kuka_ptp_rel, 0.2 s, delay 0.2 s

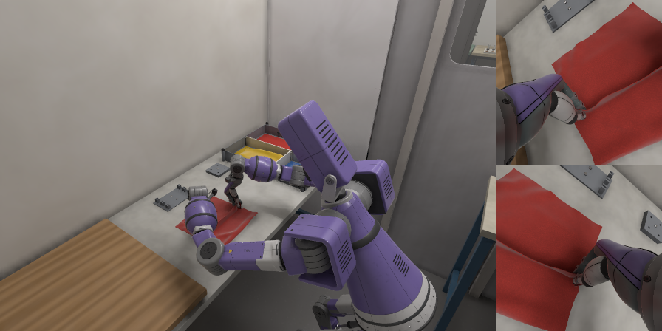R joints 99 18 -55 67 52 -98 40, 607 -93 828, -47 2 -88, 88 -4 -47, 0, tips 15 42 125, 21 53 126, 3 50 125, -13 47 122. L joints 102 28 -63 75 61 -94 44, 594 137 827, -46 -4 -89, -88 -7 46, 0, tips 15 -40 124, 21 -51 126, 4 -50 126, -12 -47 122. Torso joints 334. Base. Camera -156 780 1760, 53 -67 -52, -79 -61 -2

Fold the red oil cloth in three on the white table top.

R: PTP_REL {A1 0.01, A2 -0.07, A3 -0.02, A4 -0.20, A5 -0.03, A6 0.10, A7 -0.08}
L: PTP_REL {A1 0.03, A2 -0.16, A3 0.02, A4 -0.40, A5 0.12, A6 0.01, A7 -0.22}
